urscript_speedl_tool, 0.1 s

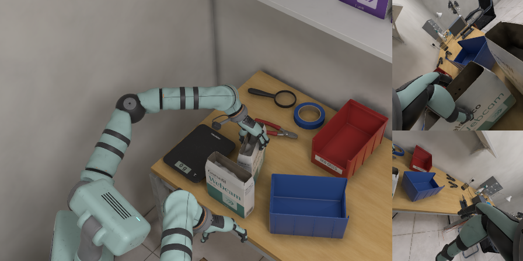R -24 1343 775, 0 100 0, 100 0 6, 81, tips 13 -10 103, 18 89 104, 3 89 105. L 77 1514 1213, -1 100 0, -92 -1 38, 48, tips 13 -7 105, 18 -68 105, 3 -68 105. Camera 1674, -5 76 65, 100 7 0

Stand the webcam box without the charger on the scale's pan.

speedl(in_tool([0.000, 0.000, 0.000, 0.00, 0.00, 0.00]), a=5) # right
rq_move(0) # right
set_thumb([0.000, 0.000, 0.000]) # right
set_index([0.000, 0.000, 0.000]) # right
set_middle([0.000, 0.000, 0.000]) # right
speedl(in_tool([0.002, 0.004, -0.002, 0.00, 0.00, 0.00]), a=5) # left
rq_move(149) # left
set_thumb([0.000, 0.000, 0.000]) # left
set_index([0.000, 0.000, 0.000]) # left
set_middle([0.000, 0.000, 0.000]) # left
